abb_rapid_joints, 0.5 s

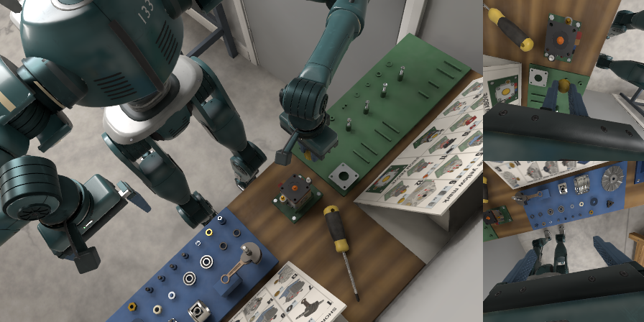R joints 95 57 -65 121 -71 113 -111, 348 -229 298, 0 0 -100, 0 -100 0, 110. L joints 68 39 -70 111 -104 101 -23, 417 145 109, 0 0 -100, -100 0 0, 21. Torso joints 480. Base. Camera 692 -94 888, -42 14 -89, 66 72 -20
T_ROB_R: MoveAbsJ [95.3,56.6,-64.7,121.4,-70.9,113.4,-110.6], vmax, fine, tool0;
T_ROB_R: g_MoveTo 110.0;
T_ROB_L: MoveAbsJ [67.6,39.1,-70.0,110.8,-104.4,101.2,-22.6], vmax, fine, tool0;
T_ROB_L: g_MoveTo 20.5;
Set_torso [480.2];
Set_base [0.0,0.0,0.0];

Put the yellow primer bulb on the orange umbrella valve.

T_ROB_R: MoveAbsJ [95.2,56.7,-64.7,121.4,-70.9,113.2,-110.6], vmax, fine, tool0;
T_ROB_L: MoveAbsJ [72.9,26.1,-76.9,100.3,-104.3,97.9,-18.5], vmax, fine, tool0;
T_ROB_L: g_MoveTo 11.4;
Set_base [-0.1,0.1,0.0];
